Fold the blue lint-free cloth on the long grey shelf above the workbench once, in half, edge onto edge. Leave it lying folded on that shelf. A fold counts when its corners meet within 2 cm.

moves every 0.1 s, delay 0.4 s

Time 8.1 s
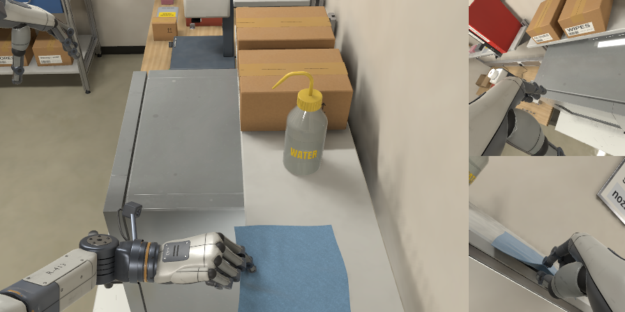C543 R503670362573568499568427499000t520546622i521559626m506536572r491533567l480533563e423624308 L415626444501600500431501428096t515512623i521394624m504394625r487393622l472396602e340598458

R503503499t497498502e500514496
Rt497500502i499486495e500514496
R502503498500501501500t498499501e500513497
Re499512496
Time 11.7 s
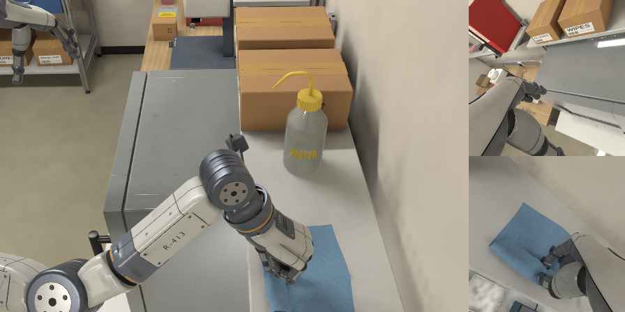C543 R515664361483599499599517501000t519544623i524555625m506536572r491533567l480533563e446646338 L415626444501600500431501428096t515512623i521394624m504394625r487393622l472396602e340598458

R532502503501500488500
R531502502501501488500
R525502501500500490500
R518503501500500493500
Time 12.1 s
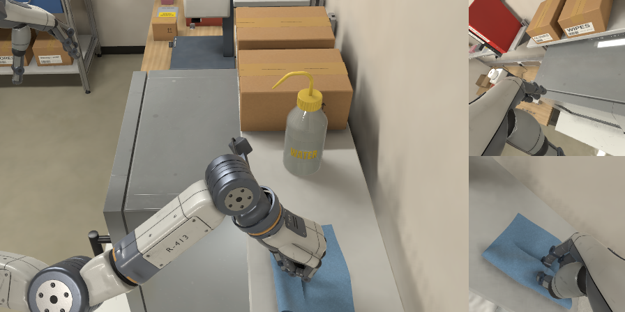C543 R523664362494600500600506506000t519544623i523555624m506536572r491533567l480533563e446646339 L415626444501600500431501428096t515512623i521394624m504394625r487393622l472396602e340598458

R510502501500500496500
R504501500500500498500
hold
R500500500
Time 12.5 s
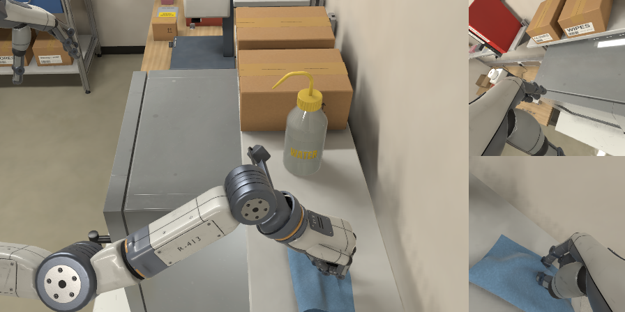C543 R536664363510599501599490506000t519543623i523555624m506536572r491533567l480533563e447645344 L415626444501600500431501428096t515512623i521394624m504394625r487393622l472396602e340598458

hold
hold
hold
hold
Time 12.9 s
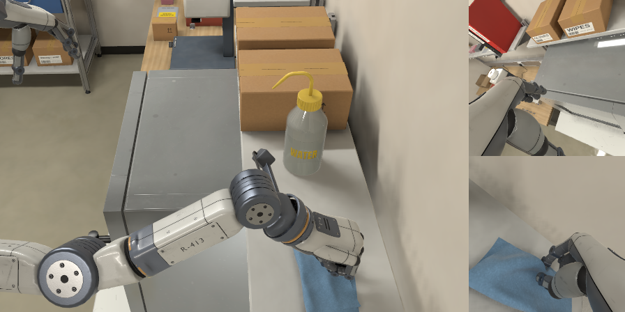C543 R539665363514599501599486506000t519543623i523555625m506536572r491533567l480533563e447645346 L415626444501600500431501428096t515512623i521394624m504394625r487393622l472396602e340598458

hold
hold
hold
hold
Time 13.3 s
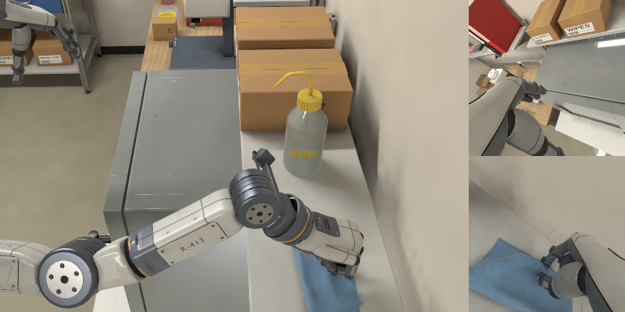C543 R539665363514599501599486506000t519543623i524555625m506536572r491533567l480533563e447645345 L415626444501600500431501428096t515512623i521394624m504394625r487393622l472396602e340598458

hold
hold
hold
hold
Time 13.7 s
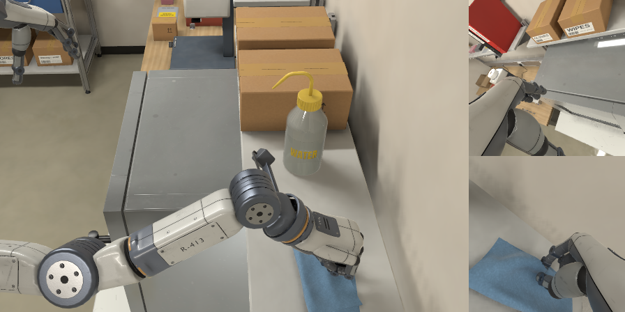C543 R539665363514599501599486506000t519543623i524555625m506536572r491533567l480533563e447645345 L415626444501600500431501428096t515512623i521394624m504394625r487393622l472396602e340598458

hold
hold
hold
hold
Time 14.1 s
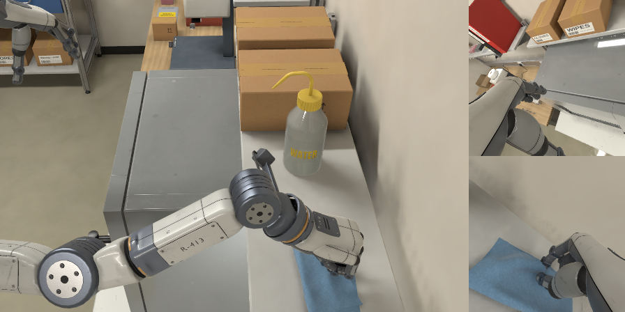C543 R539665363514599501599486506000t519543623i524555625m506536572r491533567l480533563e447645346 L415626444501600500431501428096t515512623i521394624m504394625r487393622l472396602e340598458

hold
hold
hold
hold
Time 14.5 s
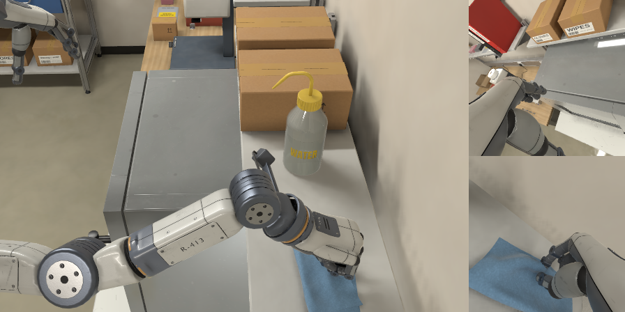C543 R539665363514599501599486506000t519544623i524555625m506536572r491533567l480533563e447645345 L415626444501600500431501428096t515512623i521394624m504394625r487393622l472396602e340598458

hold
hold
hold
hold
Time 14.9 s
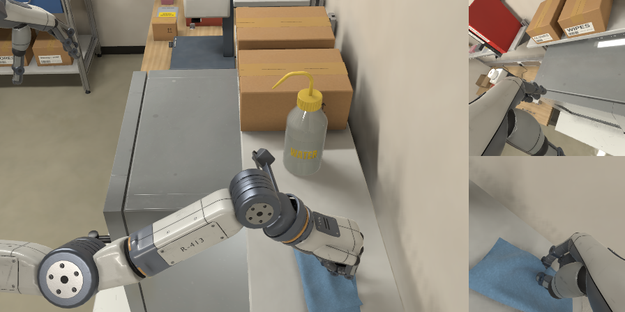C543 R539665363514599501599486506000t519544623i524555625m506536572r491533567l480533563e447645345 L415626444501600500431501428096t515512623i521394624m504394625r487393622l472396602e340598458

hold
hold
hold
hold
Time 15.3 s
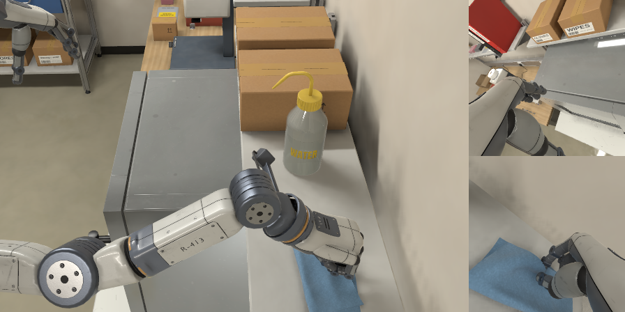C543 R539665363514599501599486506000t519544623i524555625m506536572r491533567l480533563e447645346 L415626444501600500431501428096t515512623i521394624m504394625r487393622l472396602e340598458

hold
hold
hold
hold
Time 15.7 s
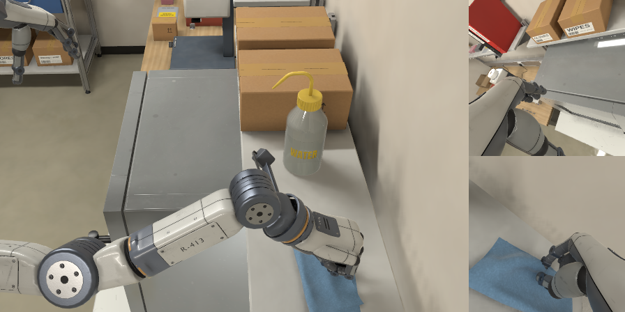C543 R539665363514599501599486506000t519544623i524555625m506536572r491533567l480533563e447645345 L415626444501600500431501428096t515512623i521394624m504394625r487393622l472396602e340598458

hold
hold
hold
hold
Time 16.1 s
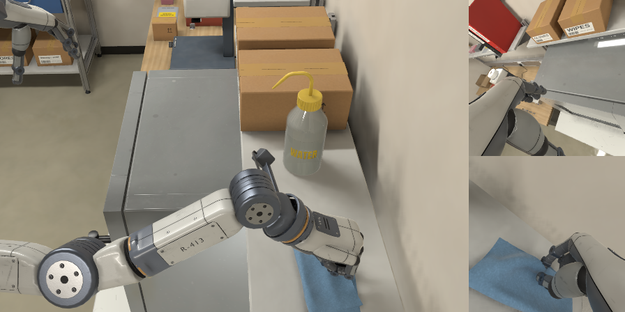C543 R539665363514599501599486506000t519544623i524555625m506536572r491533567l480533563e447645345 L415626444501600500431501428096t515512623i521394624m504394625r487393622l472396602e340598458

hold
hold
hold
hold
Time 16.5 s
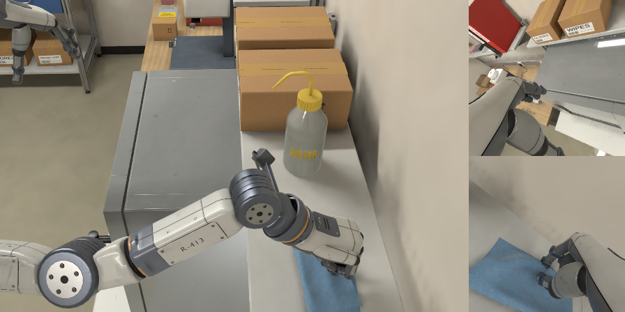C543 R539665363514599501599486506000t519544623i524555625m506536572r491533567l480533563e447645345 L415626444501600500431501428096t515512623i521394624m504394625r487393622l472396602e340598458

hold
hold
hold
hold
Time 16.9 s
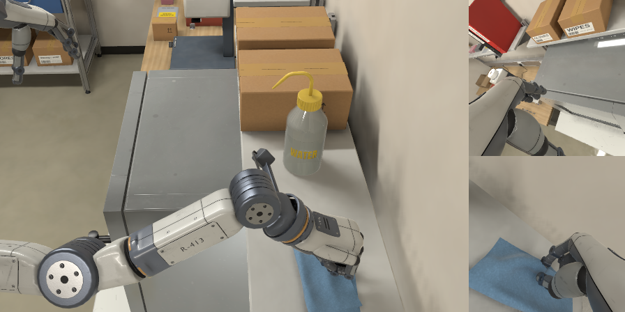C543 R539665363514599501599486506000t519544623i523555624m506536572r491533567l480533563e447645345 L415626444501600500431501428096t515512623i521394624m504394625r487393622l472396602e340598458

hold
hold
hold
hold
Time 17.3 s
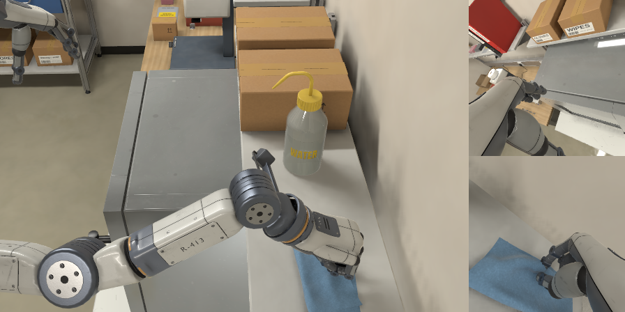C543 R539665363514599501599486506000t519544623i524555625m506536572r491533567l480533563e447645345 L415626444501600500431501428096t515512623i521394624m504394625r487393622l472396602e340598458

hold
hold
hold
hold
hold
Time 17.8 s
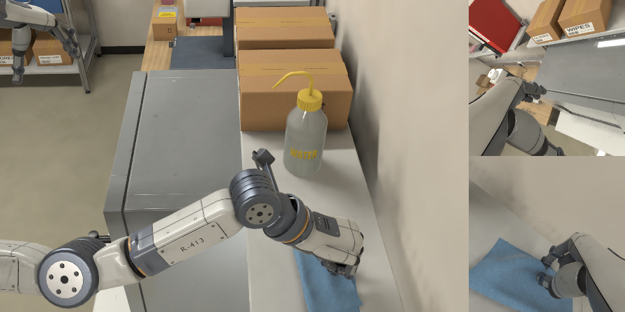C543 R539665363514599501599486506000t519544623i524555625m506536572r491533567l480533563e447645345 L415626444501600500431501428096t515512623i521394624m504394625r487393622l472396602e340598458

hold
hold
Rt500489502i498507500
Ri498508501
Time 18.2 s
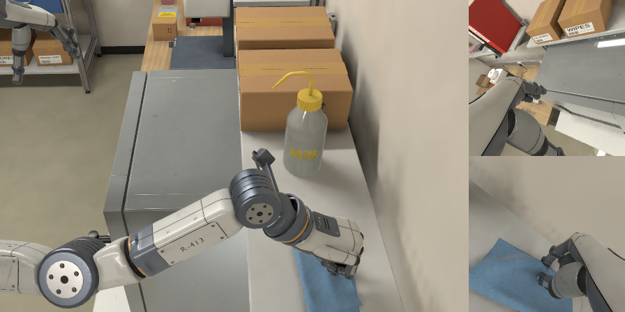C543 R539665363514599501599486506000t519544623i524555625m506536572r491533567l480533563e447645345 L415626444501600500431501428096t515512623i521394624m504394625r487393622l472396602e340598458

Ri498511502
Ri498513502
Ri499512501
Ri499511500
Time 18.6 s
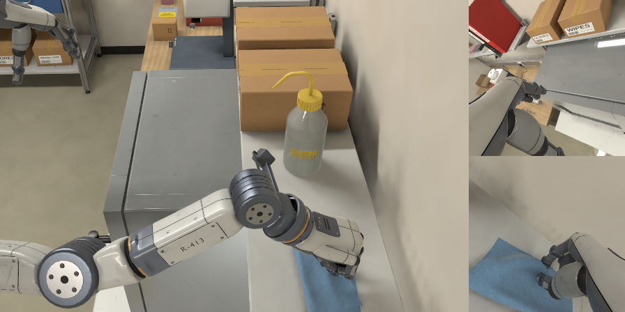C543 R539665363514599501599486506000t519540624i522557624m506536572r491533567l480533563e447645345 L415626444501600500431501428096t515512623i521394624m504394625r487393622l472396602e340598458

Ri500511500
Ri500512500
Ri501512499
Ri501509499
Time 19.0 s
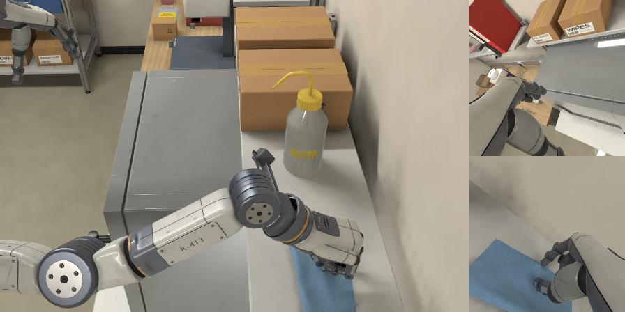C543 R539664363514599501599486506005t519535625i520573627m506536572r491533567l480533563e447645346 L415626444501600500431501428096t515512623i521394624m504394625r487393622l472396602e340598458

hold
hold
R495487499500500499500
R489473499500500497500
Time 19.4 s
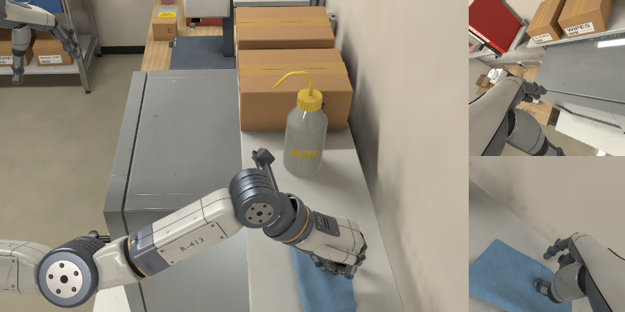C543 R539664363514599501599486506012t519534625i521587626m506536572r491533567l480533563e447645346 L415626444501600500431501428096t515512623i521394624m504394625r487393622l472396602e340598458

R478466499501500496500
R467466498501500496500
R459471497500500497500
R454478497500500497500
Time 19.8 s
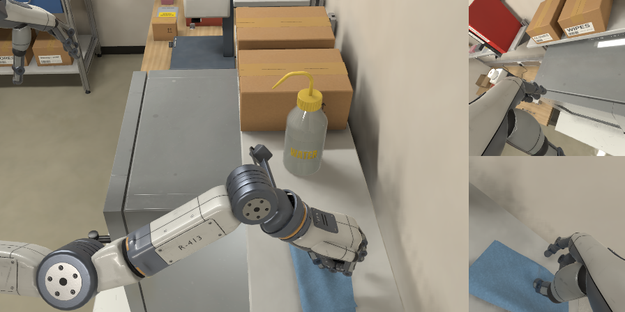C543 R537661363515599501599485506015t519533625i521590626m506536572r491533567l480533563e447645345 L415626444501600500431501428096t515512623i521394624m504394625r487393622l472396602e340598458

R452485498500500497500
R452490498501500497500
R460494498501500498500
R471497499500499499500
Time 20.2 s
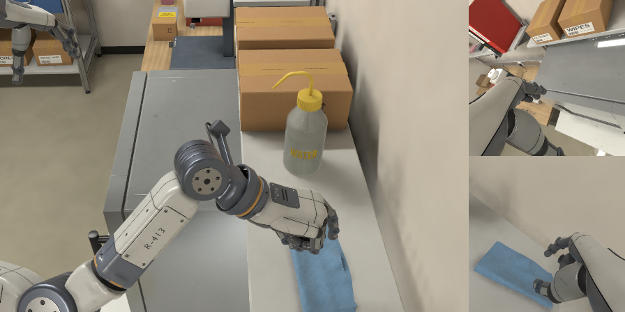C543 R523648362521598501598479506015t519533625i521590626m506536572r491533567l480533563e444647333 L415626444501600500431501428096t515512623i521394624m504394625r487393622l472396602e340598458

R485499500
hold
hold
hold
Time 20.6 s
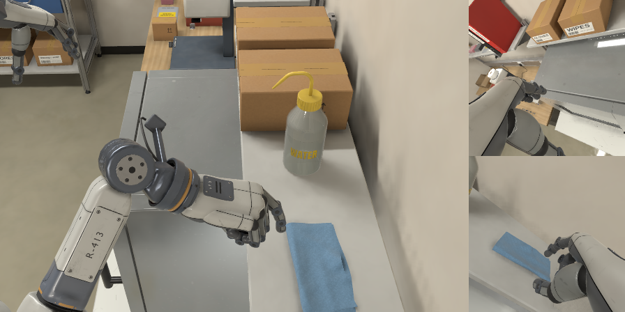C543 R504644361526596501596474505015t519533625i521590626m506536572r491533567l480533563e436646317 L415626444501600500431501428096t515512623i521394624m504394625r487393622l472396602e340598458

hold
hold
hold
hold
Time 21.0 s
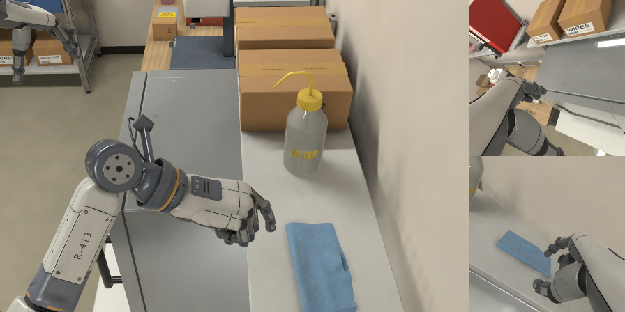C543 R502644361526597501596474506015t519533625i521590626m506536572r491533567l480533563e434644314 L415626444501600500431501428096t515512623i521394624m504394625r487393622l472396602e340598458

hold
hold
hold
hold
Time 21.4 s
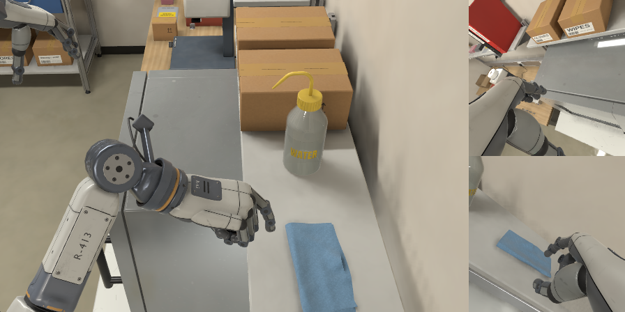C543 R502644361526597502596474506015t519533625i521590626m506536572r491533567l480533563e434644314 L415626444501600500431501428096t515512623i521394624m504394625r487393622l472396602e340598458

hold
hold
hold
hold
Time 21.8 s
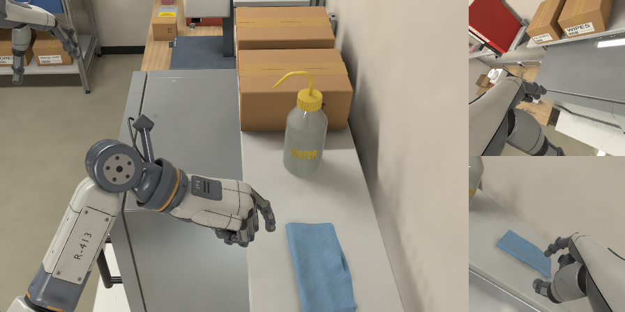C543 R502644361526597502596474506015t519533625i521590626m506536572r491533567l480533563e434644314 L415626444501600500431501428096t515512623i521394624m504394625r487393622l472396602e340598458

done
